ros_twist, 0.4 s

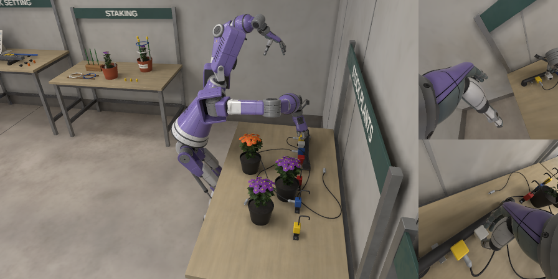R 575 -98 121, 5 33 -94, 25 -92 -31, 27, tips 14 26 124, 24 68 125, 6 68 125, -10 41 66. L 431 223 526, 0 0 -100, -100 0 0, 96, tips 15 12 123, 21 -106 124, 4 -106 125, -13 -107 122. Base. Camera 134 -1840 1231, -6 84 -54, 100 4 -5

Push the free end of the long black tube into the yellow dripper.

right_twist: {linear: {x: 0.059, y: -0.118, z: -0.008}, angular: {x: -0.18, y: -0.06, z: 0.64}}
right_gripper: {position: 0.027}
right_thumb: {thumb_x: 0.000, thumb_y: 0.000, thumb_z: 0.000}
right_index: {index_x: 0.000, index_y: 0.000, index_z: 0.000}
right_middle: {middle_x: 0.000, middle_y: 0.000, middle_z: 0.000}
right_ring: {ring_x: 0.000, ring_y: 0.000, ring_z: 0.000}
left_twist: {linear: {x: 0.000, y: 0.000, z: 0.000}, angular: {x: 0.00, y: 0.00, z: 0.00}}
left_gripper: {position: 0.096}
left_thumb: {thumb_x: 0.000, thumb_y: 0.000, thumb_z: 0.000}
left_index: {index_x: 0.000, index_y: 0.000, index_z: 0.000}
left_middle: {middle_x: 0.000, middle_y: 0.000, middle_z: 0.000}
left_ring: {ring_x: 0.000, ring_y: 0.000, ring_z: 0.000}
cmd_vel: {linear: {x: 0.000, y: 0.000}, angular: {z: 0.000}}
